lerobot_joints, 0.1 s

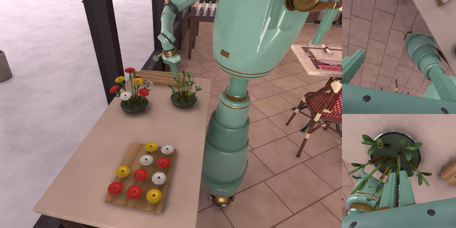R joints 40 53 -75 112 92 -90 76, 288 -214 984, -17 14 -97, 12 -98 -16, 5. L joints 6 136 0 117 161 -90 46, 312 386 1394, 0 0 -100, 0 -100 0, 110. Torso joints 547. Base. Camera 817 686 1551, -38 -68 -63, -87 49 0
{"right_j1.pos": 40.3, "right_j2.pos": 52.5, "right_j3.pos": -75.4, "right_j4.pos": 112.2, "right_j5.pos": 91.7, "right_j6.pos": -89.6, "right_j7.pos": 75.6, "right_grip.pos": 4, "left_j1.pos": 5.5, "left_j2.pos": 135.9, "left_j3.pos": 0.1, "left_j4.pos": 116.8, "left_j5.pos": 160.9, "left_j6.pos": -90.1, "left_j7.pos": 45.7, "left_grip.pos": 100, "t1.pos": 547.5, "forward.pos": 0.0, "left.pos": 0.0, "turn_left.pos": 0.0}

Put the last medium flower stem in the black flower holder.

{"right_j1.pos": 39.5, "right_j2.pos": 52.0, "right_j3.pos": -75.6, "right_j4.pos": 111.4, "right_j5.pos": 90.5, "right_j6.pos": -88.8, "right_j7.pos": 75.0, "right_grip.pos": 0, "left_j1.pos": 5.5, "left_j2.pos": 135.9, "left_j3.pos": 0.1, "left_j4.pos": 116.8, "left_j5.pos": 160.9, "left_j6.pos": -90.1, "left_j7.pos": 45.7, "left_grip.pos": 100, "t1.pos": 547.5, "forward.pos": 0.0, "left.pos": 0.0, "turn_left.pos": 0.0}
